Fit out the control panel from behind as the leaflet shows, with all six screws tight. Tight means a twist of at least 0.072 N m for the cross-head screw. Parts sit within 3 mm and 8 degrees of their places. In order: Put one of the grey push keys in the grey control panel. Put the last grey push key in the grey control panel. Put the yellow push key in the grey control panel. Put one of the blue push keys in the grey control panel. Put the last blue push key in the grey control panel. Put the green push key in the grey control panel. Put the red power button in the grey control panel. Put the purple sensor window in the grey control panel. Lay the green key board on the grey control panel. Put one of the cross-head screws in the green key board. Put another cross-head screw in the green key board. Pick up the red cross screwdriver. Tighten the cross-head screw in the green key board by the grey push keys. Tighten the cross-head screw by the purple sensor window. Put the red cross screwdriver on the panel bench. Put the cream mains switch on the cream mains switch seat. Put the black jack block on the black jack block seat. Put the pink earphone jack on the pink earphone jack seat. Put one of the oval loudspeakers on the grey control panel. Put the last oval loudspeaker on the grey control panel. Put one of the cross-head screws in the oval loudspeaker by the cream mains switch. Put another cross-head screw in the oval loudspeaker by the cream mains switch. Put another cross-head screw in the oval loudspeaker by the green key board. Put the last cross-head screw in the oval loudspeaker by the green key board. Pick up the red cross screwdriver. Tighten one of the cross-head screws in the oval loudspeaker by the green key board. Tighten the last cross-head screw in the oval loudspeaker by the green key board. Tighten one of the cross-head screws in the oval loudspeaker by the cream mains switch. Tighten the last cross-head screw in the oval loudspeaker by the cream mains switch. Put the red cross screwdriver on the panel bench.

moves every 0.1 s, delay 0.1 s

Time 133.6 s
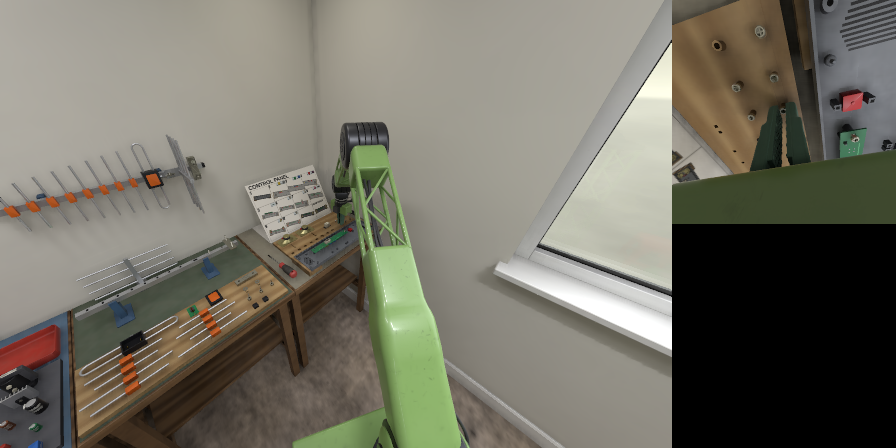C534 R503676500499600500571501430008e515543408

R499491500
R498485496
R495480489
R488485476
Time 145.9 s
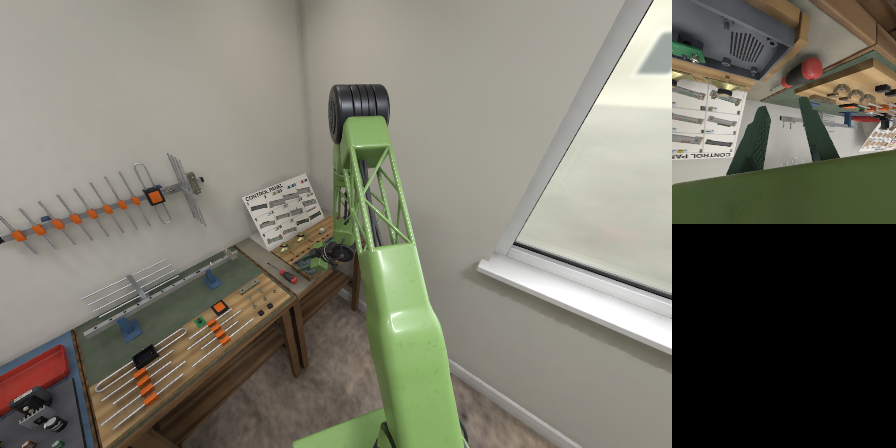C534 R456674422423559525491529405038e508521389

R495502491499511515500
R495502491499511516504
R495502491500510516500
R496503491499510516500
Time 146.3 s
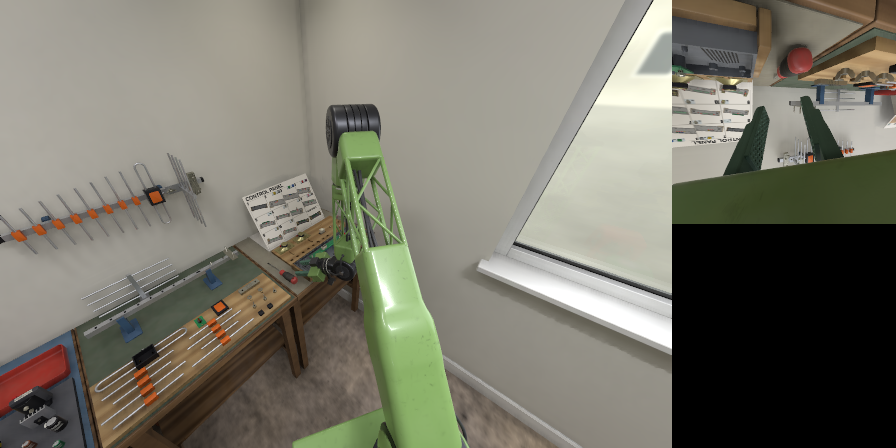C534 R454675417417539540467523408042e505536401

R495502490499510516500
R495505492499510515500
R497512495499508513500
R499517497499507512505
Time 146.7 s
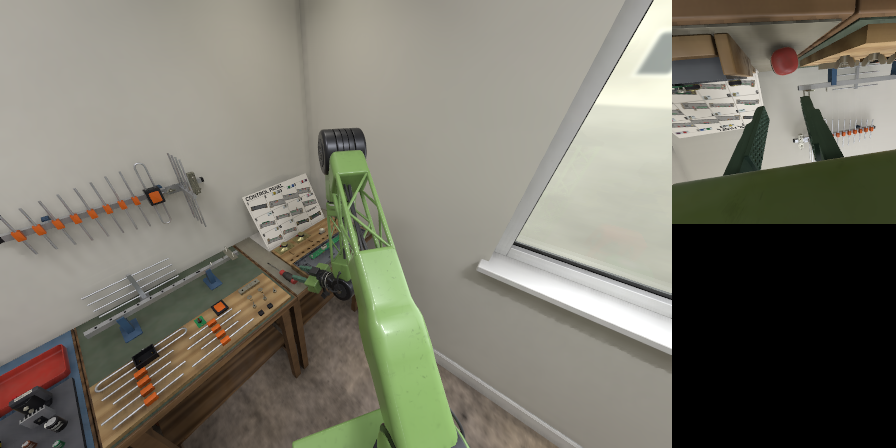C534 R453677414417523551451514414042e500548408

R499518498500507511500
R498519497500507511500
R498519497499507512497
R499515497499506510500
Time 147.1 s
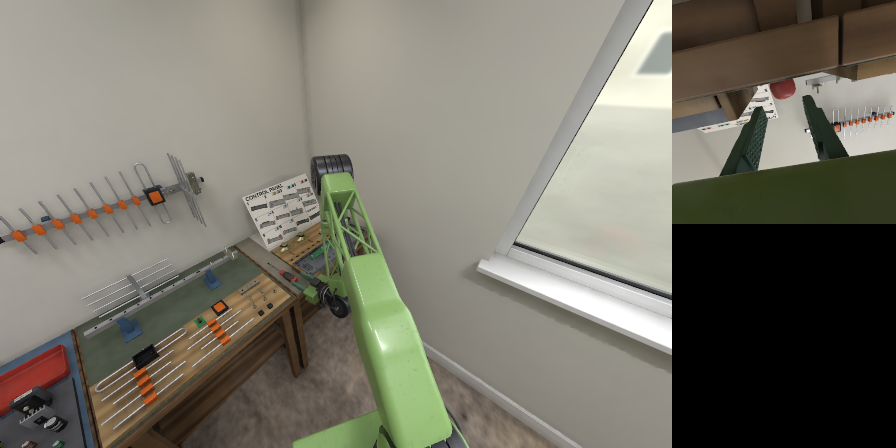C534 R453686413421509560439502420044e490575420

R499507498
hold
hold
R500501500
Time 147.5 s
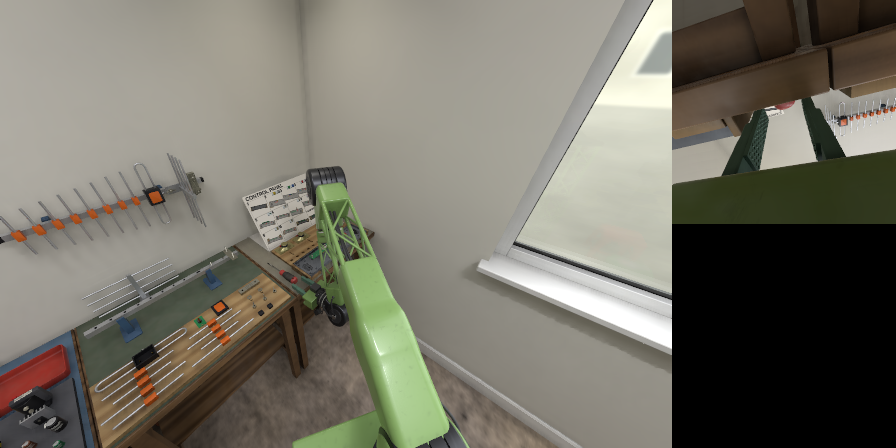C534 R452688413422506563437500422044e488581422

hold
hold
hold
R499500501
R498502502
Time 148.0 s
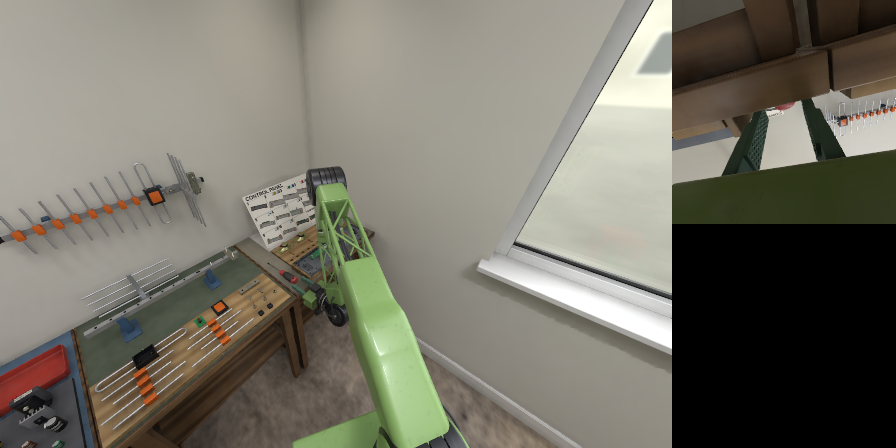C534 R452688413422505563437500422044e488581422

R497503503
R496504503
R496503503
R496501503500501500500
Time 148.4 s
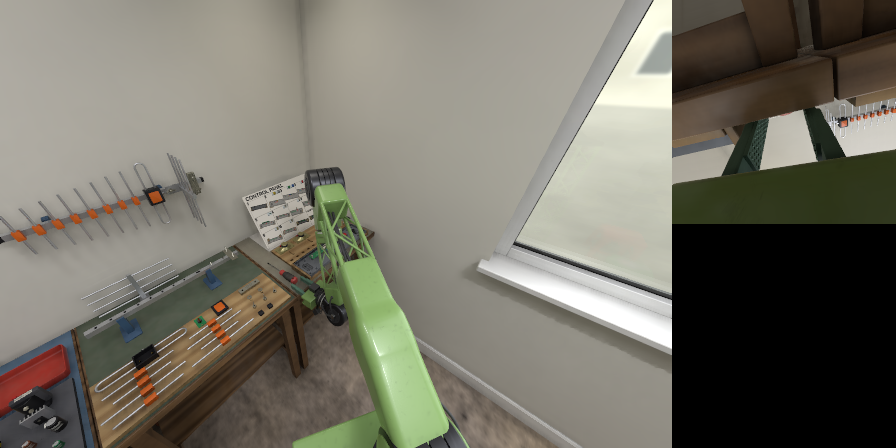C534 R451690414422505562437500422044e486582422

R496500503
R495500503
R495500503
R495500503
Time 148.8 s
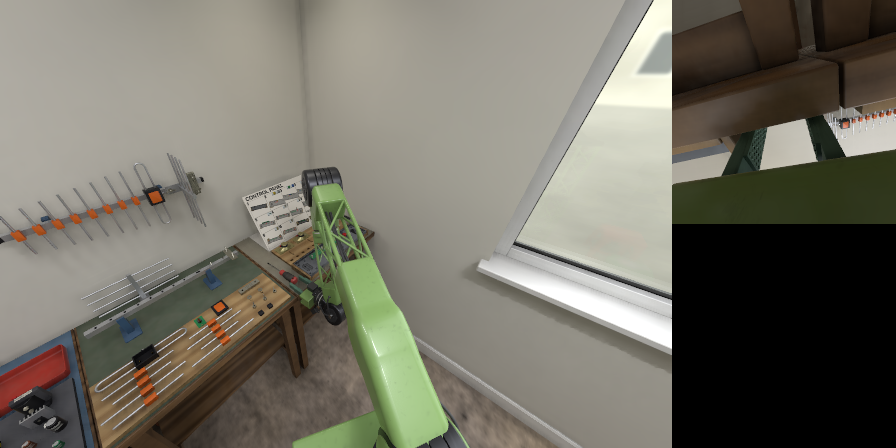C534 R449690416423505563437500422044e483581421

R496501504
R496500504
R496500503
R496500503
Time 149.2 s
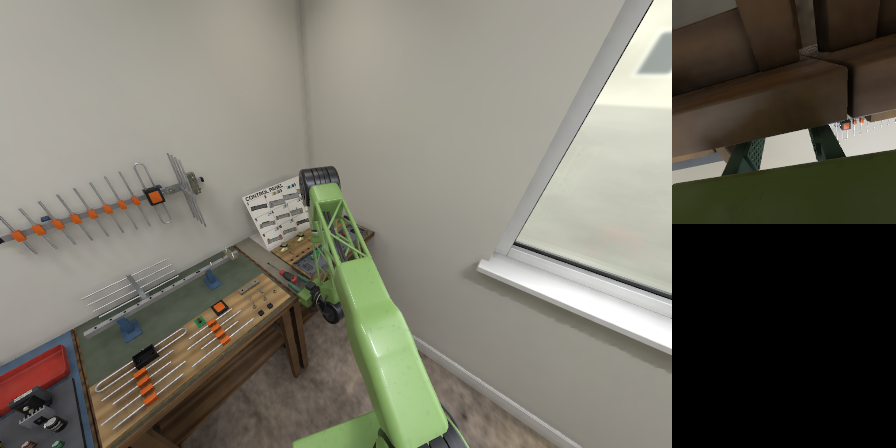C534 R447690417423505563437500422044e482580420

R496501503
R496500503
R497500503
R498500501
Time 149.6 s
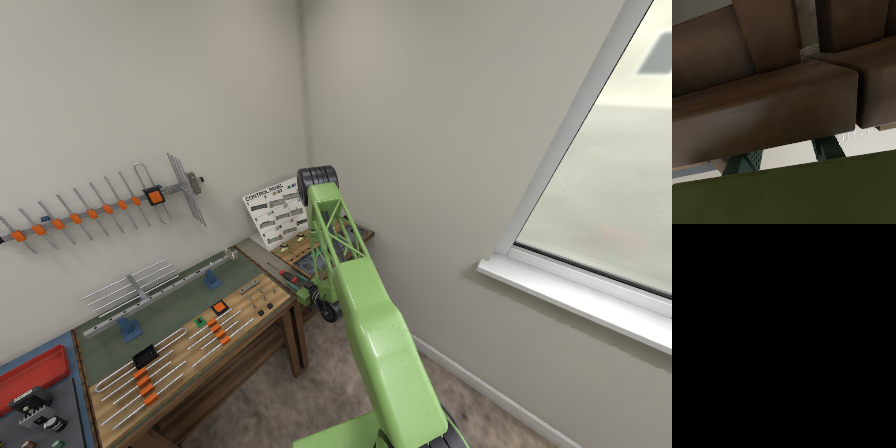C534 R445690419423505563437500422044e481579419

hold
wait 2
R500500500500500500460
R500500500500500500460
R500500500500500500460
